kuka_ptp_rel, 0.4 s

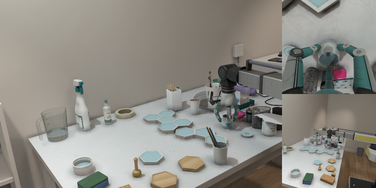R joints 11 111 111 0 -90 31, 703 -123 34, 1 0 -100, 75 -66 1, 51, tips 0 -34 146, 29 16 146, -29 17 146. Torso joints 560. Camera -177 921 615, 81 -51 -30, -55 -83 -8

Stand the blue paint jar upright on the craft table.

GRIP(71.5)
SET_thumb({thumb_x 0.0, thumb_y -11.6, thumb_z 0.3})
SET_index({index_x 11.1, index_y 5.9, index_z 0.0})
SET_middle({middle_x -11.2, middle_y 7.2, middle_z 0.5})
